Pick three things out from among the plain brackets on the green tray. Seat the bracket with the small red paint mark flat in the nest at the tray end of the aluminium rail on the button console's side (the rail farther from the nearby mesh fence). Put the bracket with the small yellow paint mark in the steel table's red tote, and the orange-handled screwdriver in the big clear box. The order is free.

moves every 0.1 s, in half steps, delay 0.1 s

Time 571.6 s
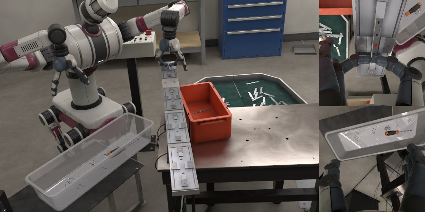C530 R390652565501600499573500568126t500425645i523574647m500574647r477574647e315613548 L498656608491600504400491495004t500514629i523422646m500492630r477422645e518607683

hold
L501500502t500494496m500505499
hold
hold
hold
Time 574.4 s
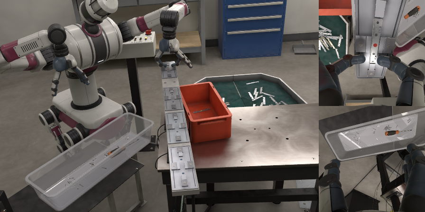C530 R390652565501600499573500568126t500425645i523574647m500574647r477574647e315613548 L498656609492600502400492495019t500518629i523397629m500481630r477398630e518607684

L499480498
L500460500t500506500m500496500r500500499
L505448509t500514501m500488500e495486506
L513444521499500498500t500518506m500480509r500499499
L527452538498498494500t500521513m500477515
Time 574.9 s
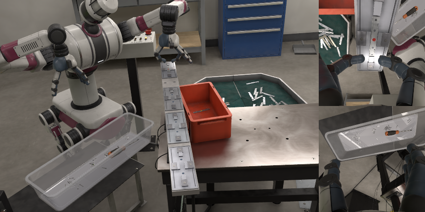C530 R390652565501600499573500568126t500425645i523574647m500574647r477574647e315613548 L498648610492600502400492495033t500526630i523397629m500474632r477398629e517603686

L533456552498500492500t500525514m500476513
L540460561498500492500t500520509m500484506
L543462558500500494500e504496553
L536468549500500494500t500505501e505504542
L527474538t500502500
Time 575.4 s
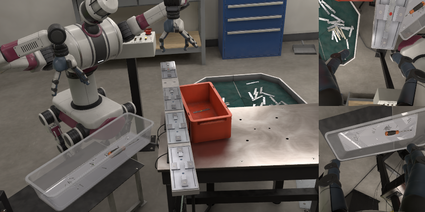C530 R390652565501600499573500568126t500425645i523574647m500574647r477574647e315613548 L508636624498600499400498494090t500555645i523397629m500447646r477397629e518601700

L515486520501500497500
L504494507t500501500
hold
hold
hold
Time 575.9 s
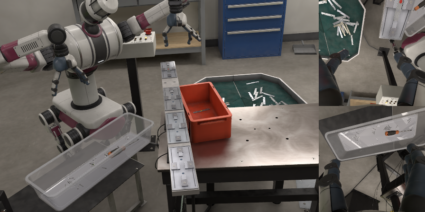C530 R390652565501600499573500568126t500425645i523574647m500574647r477574647e315613548 L511634628500600500400500495091t500555645i523397629m500447646r477397629e518601702

hold
hold
hold
hold
hold
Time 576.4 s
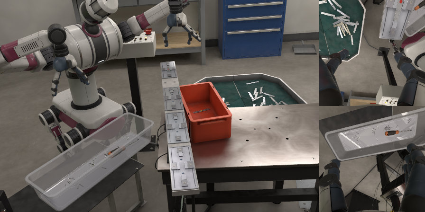C530 R390652565501600499573500568126t500425645i523574647m500574647r477574647e315613548 L511634628500600500400500495091t500556645i523397629m500447646r477397629e518601702

hold
hold
hold
hold
hold
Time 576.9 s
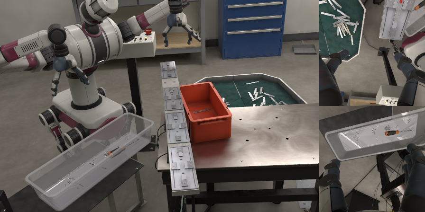C530 R390652565501600499573500568126t500425645i523574647m500574647r477574647e315613548 L511634628500600500400500495091t500556645i523397629m500447646r477397629e518601702

done
